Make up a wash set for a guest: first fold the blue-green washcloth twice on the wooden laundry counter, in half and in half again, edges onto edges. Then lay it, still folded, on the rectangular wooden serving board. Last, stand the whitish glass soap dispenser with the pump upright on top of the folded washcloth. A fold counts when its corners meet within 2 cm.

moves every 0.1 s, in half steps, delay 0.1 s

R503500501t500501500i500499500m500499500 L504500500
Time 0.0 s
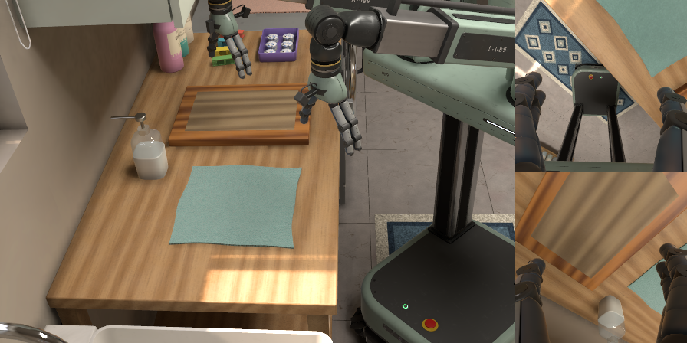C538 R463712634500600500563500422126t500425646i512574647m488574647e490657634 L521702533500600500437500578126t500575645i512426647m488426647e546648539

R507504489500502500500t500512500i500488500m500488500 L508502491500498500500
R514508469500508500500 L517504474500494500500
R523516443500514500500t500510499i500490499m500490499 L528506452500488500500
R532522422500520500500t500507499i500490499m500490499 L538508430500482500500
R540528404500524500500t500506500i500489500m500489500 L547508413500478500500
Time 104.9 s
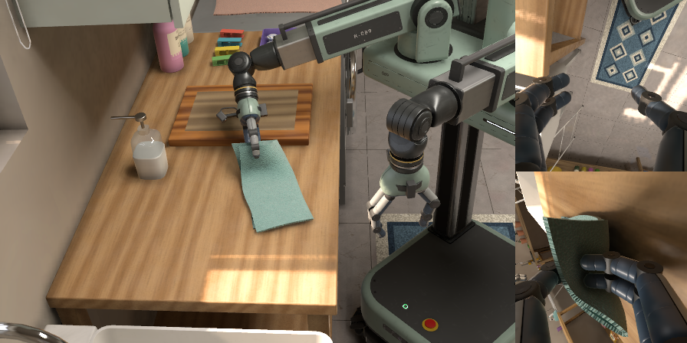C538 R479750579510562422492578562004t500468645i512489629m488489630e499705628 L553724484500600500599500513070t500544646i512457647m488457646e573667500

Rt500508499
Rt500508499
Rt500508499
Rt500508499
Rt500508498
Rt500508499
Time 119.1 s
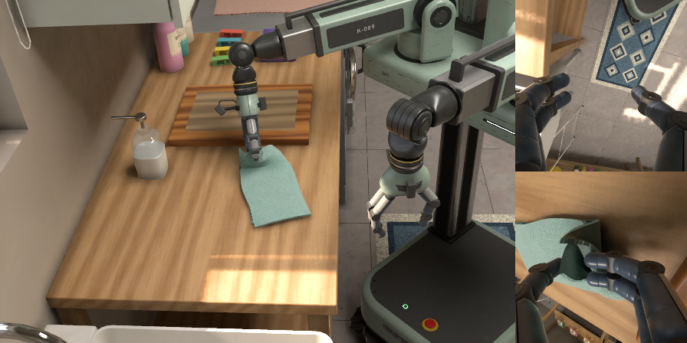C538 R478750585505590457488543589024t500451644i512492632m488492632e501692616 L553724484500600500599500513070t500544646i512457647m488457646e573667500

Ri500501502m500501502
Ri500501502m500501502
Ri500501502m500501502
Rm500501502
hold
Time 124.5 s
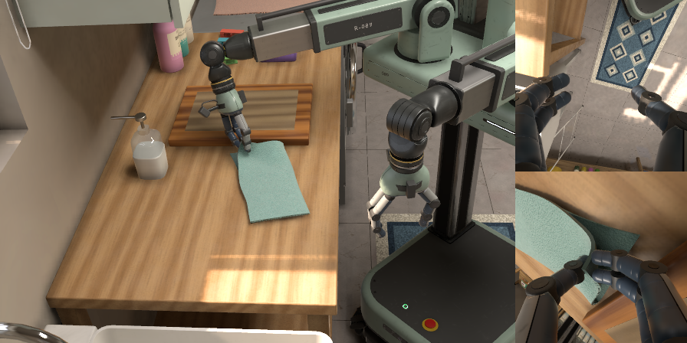C538 R470751594523590463452543576000t500481648i512497638m488497637e483693619 L553724484500600500599500513070t500544646i512457647m488457646e573667500

R503500501
hold
hold
R502494499t500497497i500527510m500527510 L493504508
R502486499t500484496i500543510m500543510 L482506517500498500500
R503480501t500468496i500548507m500551507 L467508530
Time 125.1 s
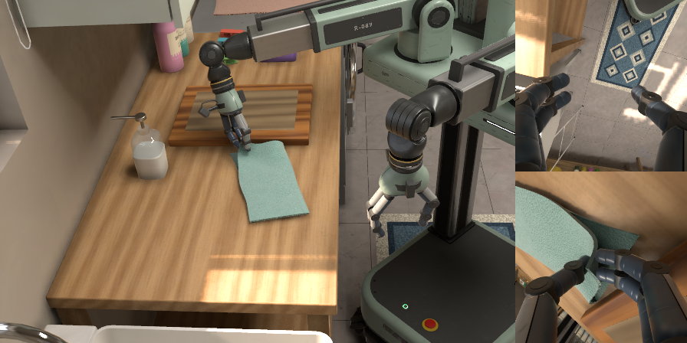C538 R470750594523590464452543576024t500477646i512518646m488518646e483692619 L551725485500600500599500513070t500544646i512457647m488457646e572668501

R503476501t500474499i500531500m500532500 L456510539
R502472503t500486500i500513498m500513498 L444510548500498500500
R502470503t500497501i500502499m500507499 L438512554
R504462502501496502500 L434512558500496500500
R504456500502488503500m500501500 L434514558
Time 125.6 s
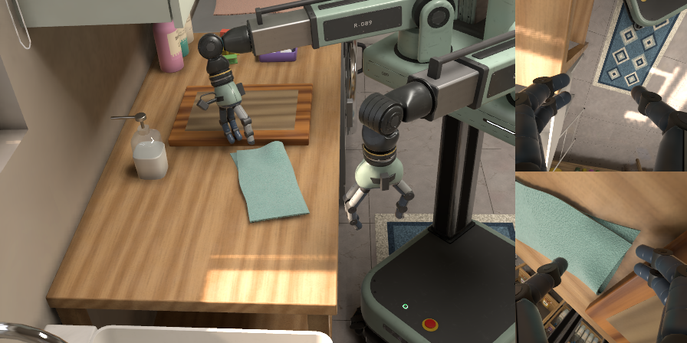C538 R470744594523590464451543576077t500453645i512546646m488548647e483687620 L539727495501600500599499515070t500544646i512457647m488457646e562669509

R506460499505478509500m500499500 L432514559501496502500
R508470498504468511500m500498500 L431514557
R508480498506460515500 L431514557
R510484497506458515500 L434514558500498500500
R510486497507456517500 L434514558500496500500
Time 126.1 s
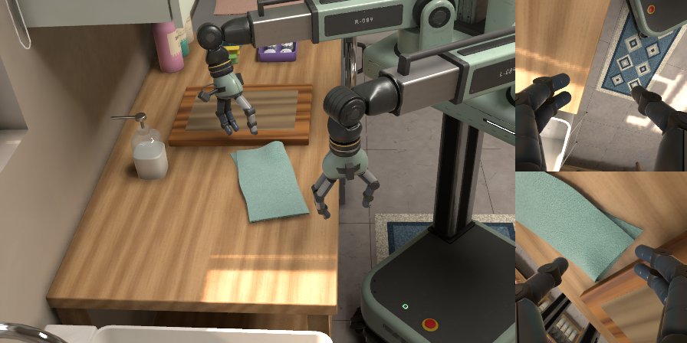C538 R471738594523593472432536564076t500453646i512546647m488546647e484681615 L525729507500600500599500517070t500544646i512457647m488457646e549671518

R510488497507456517500 L432514559
R511488499507456517500 L432514559501496502500
R510490497506456515500 L432514559
R510490497507456517500 L434514558
R510490497507456517500 L434516558501498502500
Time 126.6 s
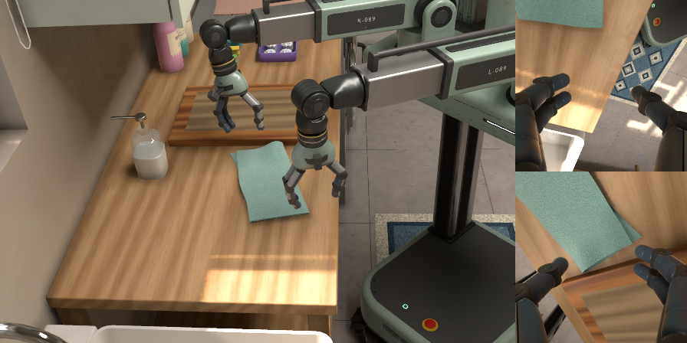C538 R473735594519597484412524540076t500453646i512546647m488546647e487677610 L510732520500600500598499519070t500544646i512457647m488457646e535673528

R511490496507456517500 L437520559
R511490499506456515500 L438526561498496501500
R511490499506456515500 L444536559
R511490499507458517500 L450546558
R511490496507458517500 L460556555
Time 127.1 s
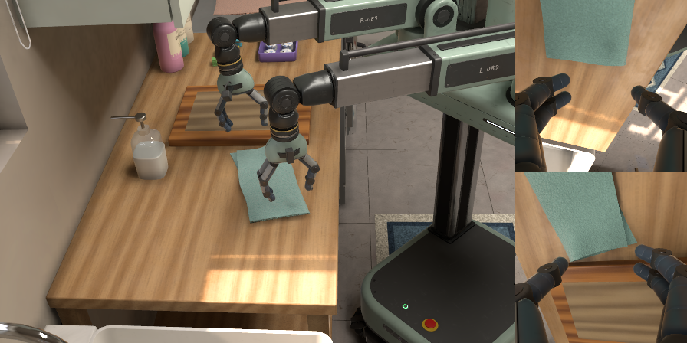C538 R474733594511599493401512511076t500453646i512546647m488546647e493674605 L497738532501600499598500521070t500544646i512457647m488457646e523678538

R511490496507458517500 L467564551
R511492499506460515500 L475562544
R509492500505466513500 L481556539
R508494498503474510500 L488542528
R506496499504482507500 L493532520
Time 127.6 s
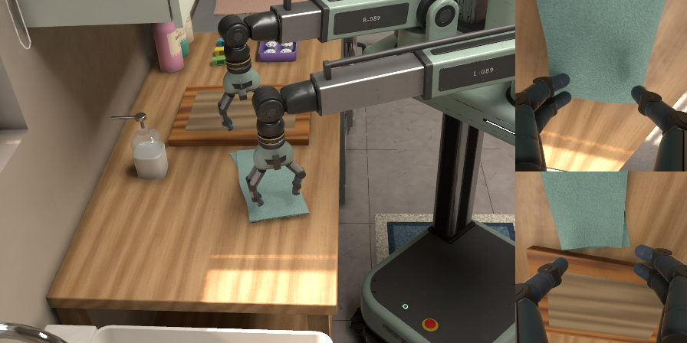C538 R475731594502600499401502484076t500453646i512546647m488546647e500673602 L491750541500600499598500521070t500544646i512457647m488457646e517688546

R506498499502490503500 L497518511
hold
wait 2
L503502501
L503504501
L503508501
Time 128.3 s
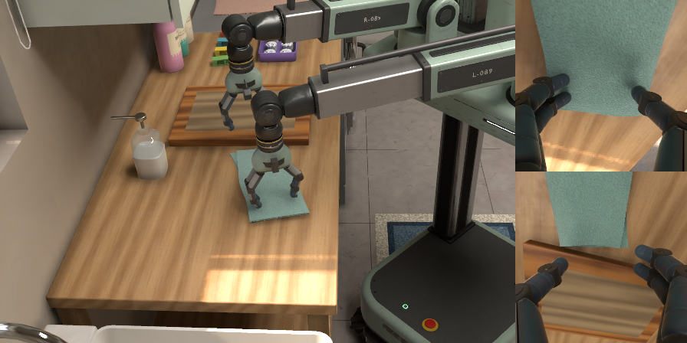C538 R476731593500600500402500480076t500453646i512546647m488546647e501672602 L490752543500600499598500521070t500544646i512457647m488457646e517690547

L502510499
L502512499
L503512498
L503512498
L504510500
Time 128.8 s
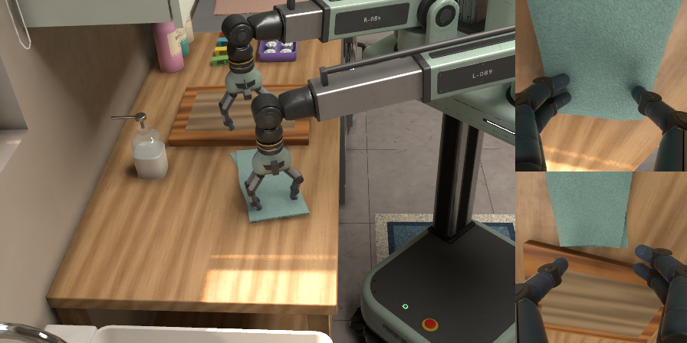C538 R476731594500600500402500480076t500453646i512546647m488546647e501672602 L490754543500600499598500521070t500544646i512457647m488457646e517692547

L503510501
hold
L502500499
hold
hold
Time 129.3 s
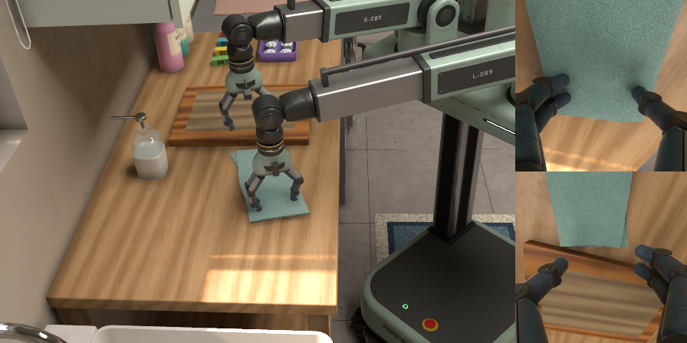C538 R476731594500600500402500480076t500453646i512546647m488546647e501672602 L490755543500600499598500521070t500544646i512457646m488457646e517692547

hold
Lm500500501
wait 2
L503502498
L506504494i500501501
L505504488
L507504484
L508504482
L506504483
